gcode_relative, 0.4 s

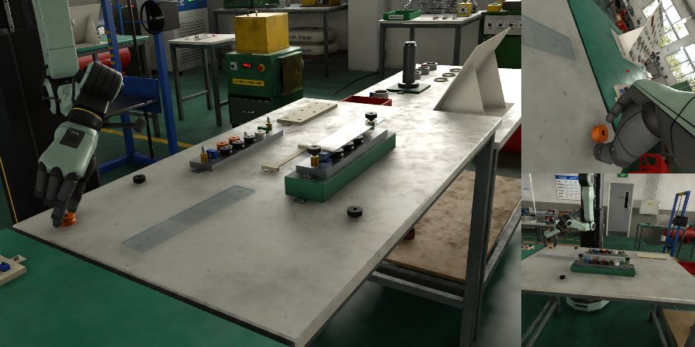R 384 -223 26, -23 -26 -94, 61 -79 7, 27, tips 19 24 149, 20 88 150, 8 52 90, -13 48 79. Base. Camera 1269 -639 435, -63 69 -37, 76 65 -6

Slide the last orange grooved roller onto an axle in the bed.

G91 G1 X-1.0 Y0.4 Z-6.2 A0.0 B0.0 C0.0 S24.5
M100 (thumb) 1.1 3.8 -0.2
M100 (index) 0.1 -3.1 0.0
